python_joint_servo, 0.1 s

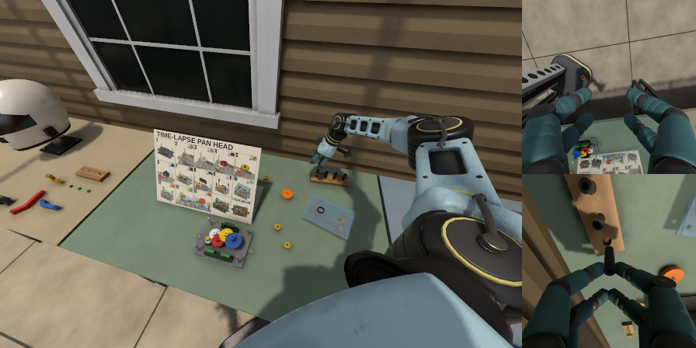R joints 85 68 -114 59 -63 55 36, 503 -538 102, 20 13 -97, -57 82 0, 8, tips 19 -11 131, 19 13 130, -19 5 128, -19 -7 128. L joints 95 120 -67 126 -75 113 44, 236 471 372, 0 0 -100, 82 57 0, 40, tips 19 28 131, 19 -28 131, -19 -28 131, -19 27 131. Torso joints 797. Base. Head -30 48. Camera 121 -40 676, 58 -33 -74, -50 -87 0
right.servo_j([1.478, 1.191, -1.995, 1.022, -1.105, 0.965, 0.635])
right.gripper.move(0.008)
right.move_thumb(0.019, -0.011, 0.131)
right.move_index(0.019, 0.013, 0.130)
right.move_middle(-0.019, 0.005, 0.128)
right.move_ring(-0.019, -0.007, 0.128)
left.servo_j([1.657, 2.094, -1.173, 2.203, -1.314, 1.969, 0.763])
left.gripper.move(0.040)
left.move_thumb(0.019, 0.028, 0.131)
left.move_index(0.019, -0.028, 0.131)
left.move_middle(-0.019, -0.028, 0.131)
left.move_ring(-0.019, 0.027, 0.131)
torso.move(0.797)
base.move(0.000, 0.000, 0.000)
head.move(-0.524, 0.838)

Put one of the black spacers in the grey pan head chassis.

right.servo_j([1.610, 1.306, -2.011, 1.285, -1.267, 1.004, 0.825])
right.gripper.move(0.000)
right.move_thumb(0.019, -0.002, 0.127)
right.move_index(0.019, -0.001, 0.125)
right.move_middle(-0.019, -0.002, 0.125)
right.move_ring(-0.019, 0.001, 0.125)
left.move_ring(-0.019, 0.029, 0.131)
